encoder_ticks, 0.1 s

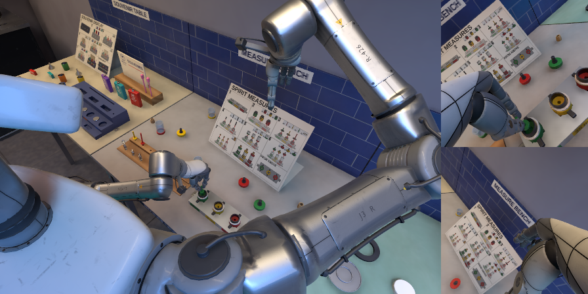R joints 77 63 -36 105 -109 99 -129, 600 -207 500, 0 0 -100, 100 0 0, 104, tips 9 -10 133, 25 112 135, 7 113 135, -11 113 131. L joints 25 22 -59 120 6 -80 45, 503 -19 102, 5 -4 -100, -87 50 -7, 0, tips 17 -40 135, 18 -58 136, 7 -47 76, -11 -44 67. Torso joints 870. Base. Camera -2 -281 892, 65 24 -72, 36 -93 1
2920,2769,1639,3243,803,3176,576,104,9,-10,133,25,112,135,7,113,135,-11,113,131,2336,2294,1376,3410,2114,1141,2555,0,17,-40,135,18,-58,136,7,-47,76,-11,-44,67,870,0,0,2048

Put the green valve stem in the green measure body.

2920,2769,1639,3243,803,3176,576,104,9,-10,133,25,112,135,7,113,135,-11,113,131,2332,2294,1374,3404,2109,1150,2554,0,17,-44,134,19,-54,135,7,-47,76,-11,-44,67,870,0,0,2048
